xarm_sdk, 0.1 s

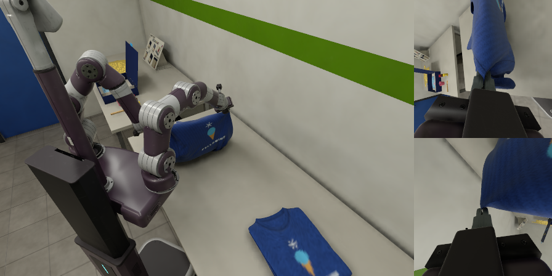R 669 -205 316, 76 9 -64, -42 82 -38, 2. L 357 -3 318, 70 9 -71, -62 -42 -66, 7. Base. Camera -404 -643 1034, 69 37 -63, 44 -90 -5
right.set_servo_cartesian([669.1, -204.6, 316.5, -149.2, 41.6, -131.2])
right.set_gripper_position(15)
left.set_servo_cartesian([357.1, -2.7, 318.5, -136.9, -14.1, -68.4])
left.set_gripper_position(60)
base.move(0.0, 0.0, 0.0)

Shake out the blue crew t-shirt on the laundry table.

right.set_servo_cartesian([682.1, -177.4, 317.5, -149.4, 41.6, -130.1])
right.set_gripper_position(12)
left.set_servo_cartesian([364.7, 18.0, 318.7, -136.8, -14.1, -67.2])
left.set_gripper_position(4)
base.move(-7.5, -10.8, -1.0)
